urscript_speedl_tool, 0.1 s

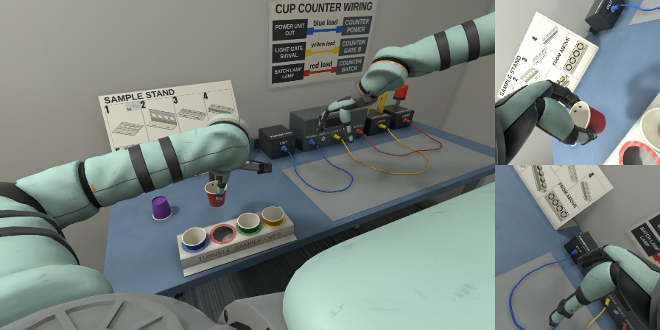R 229 278 619, 0 100 0, -60 0 80, 81, tips 12 -11 103, 18 89 104, 3 89 106. L -82 332 456, -18 98 5, 22 9 -97, 40, tips 13 -12 105, 18 -64 105, 4 -65 105. Base. Camera 444, -2 51 86, 100 4 0

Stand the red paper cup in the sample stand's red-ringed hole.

speedl(in_tool([0.000, 0.000, 0.000, 0.00, 0.00, 0.00]), a=5) # right
rq_move(0) # right
set_thumb([0.000, 0.000, 0.000]) # right
set_index([0.000, 0.000, 0.000]) # right
set_middle([0.000, 0.000, 0.000]) # right
speedl(in_tool([-0.013, 0.119, 0.001, 0.03, -0.09, -0.06]), a=5) # left
rq_move(140) # left
set_thumb([0.000, 0.000, 0.000]) # left
set_index([0.000, 0.000, 0.000]) # left
set_middle([0.000, 0.000, 0.000]) # left
set_base([0.000, 0.000, 0.00])
